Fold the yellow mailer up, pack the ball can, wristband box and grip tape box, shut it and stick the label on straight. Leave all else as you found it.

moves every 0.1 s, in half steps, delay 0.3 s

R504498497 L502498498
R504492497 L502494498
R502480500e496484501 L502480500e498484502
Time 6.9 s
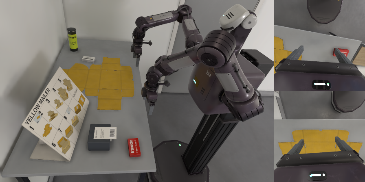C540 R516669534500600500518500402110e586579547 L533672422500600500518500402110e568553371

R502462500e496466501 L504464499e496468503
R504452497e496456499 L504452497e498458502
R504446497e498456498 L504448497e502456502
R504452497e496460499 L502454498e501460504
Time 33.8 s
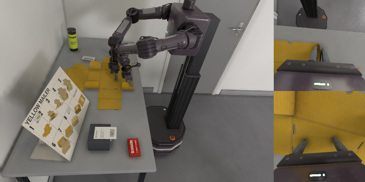C540 R476709537500600500542500409090e504605596 L513699500534594503508500400015e522594444

hold
L500500502500500500497
hold
hold
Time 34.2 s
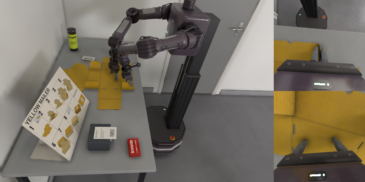C540 R476709537500600500542500409090e504605596 L513699499534594503508500400008e522594444

L491488495498500502500
L479476495497500508500
L463464495498500512500
L451460494498500516500e500464498
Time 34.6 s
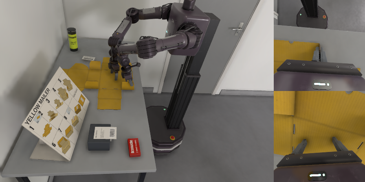C540 R476709537500600500542500409090e504605596 L513698500534594504508501400003e522594444

L441464496498500518500
L437472496496500519500
L431484497496498519500
L429494497498498518500
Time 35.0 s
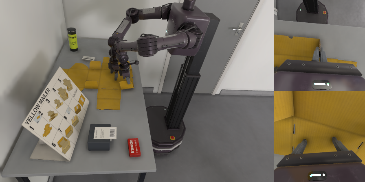C540 R476709536500600500541500409090e504605596 L506693499526596503508501400003e523590443

L427506498499498520500
L431516497497498521500
L445522497498498516500
L461522497498498512527e493508511
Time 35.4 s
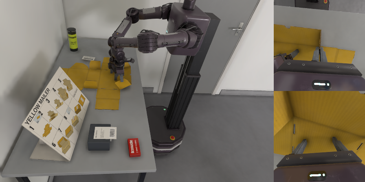C540 R475709536499600500541500409090e504605595 L492689498515599502508500400003e522587445

L480516499e493500511
L496510501499500504500e497500506
Le499504504
hold
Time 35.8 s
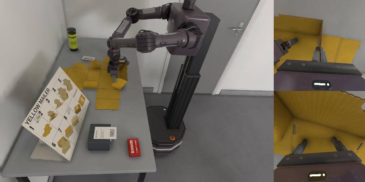C540 R475709536499600500541500409090e504605596 L480692497504600501508500400003e521588448

hold
hold
hold
L498494500
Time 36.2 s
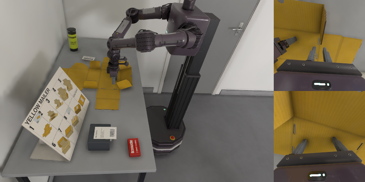C540 R475709536499600500541500409090e504605596 L479693497503600500508500400030e520588448

L482470500
L462448499500500502500
L427460498499500510500
L394484494498500518500
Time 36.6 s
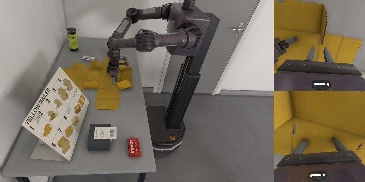C540 R475709536499600500541500409090e504605596 L479693497502600500508500400030e520587448

L380498492498500529500e483504539
L375504488497500541500
L373506487495500553500
L381510485495500557500e499540496
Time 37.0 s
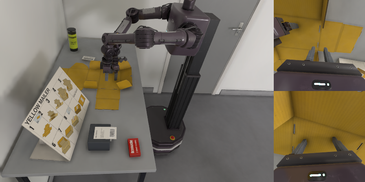C540 R475709536499600500541500409090e504605596 L464685495495600500508500400030e519585452

L428506491497500539500e501534492
L477500495
hold
hold
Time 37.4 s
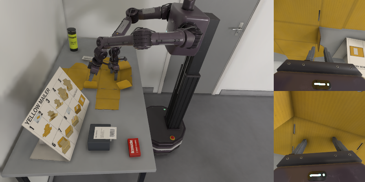C540 R475709536499600500541500409090e504605596 L436687492461592497508500400030e517589455

hold
hold
L503502504
hold
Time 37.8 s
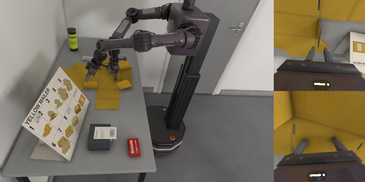C540 R475709536499600500541500409090e504605596 L433687492455589496508500400030e518591454

hold
hold
L493518509500504500500
L486540516500506500500
L490552513
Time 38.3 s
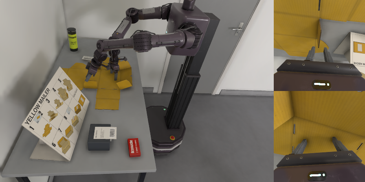C540 R475709536499600500541500409090e504605596 L433687492455589496508500400030e518591454

L497548508500502500500
L503528504
L502508502
hold
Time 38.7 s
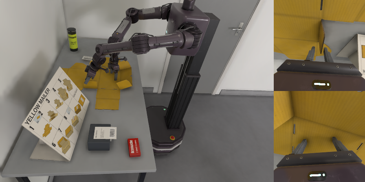C540 R475709536499600500541500409090e504605596 L431696494455589498505500400030e516596458

L502500502500500500497
hold
hold
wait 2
L500498500500500500497
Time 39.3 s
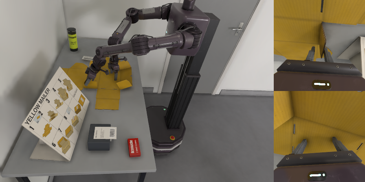C540 R475709536499600500541500409090e504605596 L431699494455589498505500400030e516599459

hold
L502498502500500502497
L502498502
L500500500498500500497
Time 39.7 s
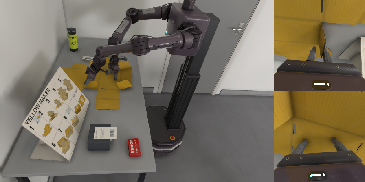C540 R475709536499600500541500409090e504605596 L431699494455589498505500400024e516599459

L500500500
L502500502500500500497
hold
L502498502500500500497
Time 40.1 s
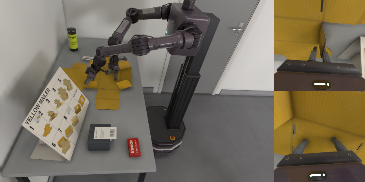C540 R475709536499600500541500409090e504605596 L431699494454589498505500400018e516599459

hold
L500498500500500500497
L500500500
L500500502500500500497
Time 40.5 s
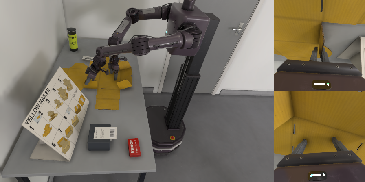C540 R475709536499600500541500409090e504605596 L431699494455589498505500400012e516599459

hold
hold
hold
L502500500500500500497
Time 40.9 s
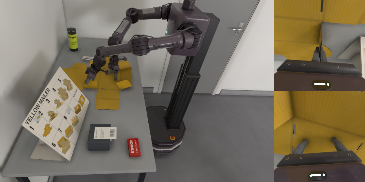C540 R475709536499600500541500409090e504605596 L431699495455589498505500400003e516599459

hold
hold
L502500500498500500507
L504498499498500498500
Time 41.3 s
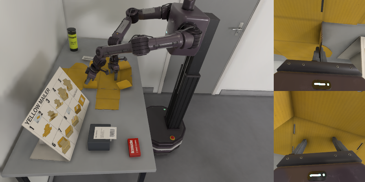C540 R475709536499600500541500409090e504605596 L431699495455589498505501400002e516599459

L510488501499500494500e497490506
L520476501501502490500e498478500
L533464504500502486500
L545460504502502482500
L555464505501502478500
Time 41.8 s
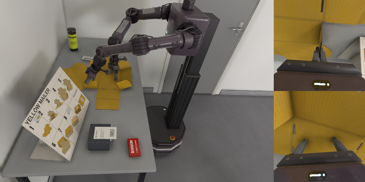C540 R476709536500600500542500409090e504605596 L432698494456590498505500400003e516598459

L559464506501502478500
L564474510501502478500
L564486510501502480500e503484494
L568498509501502480500
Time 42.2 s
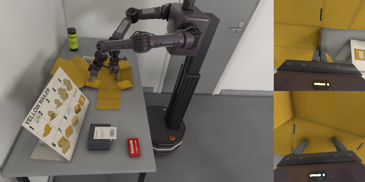C540 R476709536499600500543500410090e504605596 L440692494466594498506500400003e517592455

L568506509502504482500
L566518509502504482500
L562530508502504482500
L545540508502502482500
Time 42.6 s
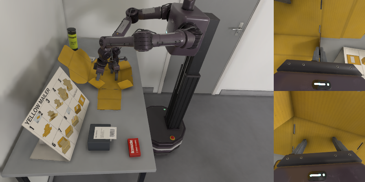C540 R476709536500600500543500410090e504605596 L453688495478598498506500400003e519589452

L529548506500502484500
L513556506500502486500e486526532
L499560504500502488500
L494570503500502488507
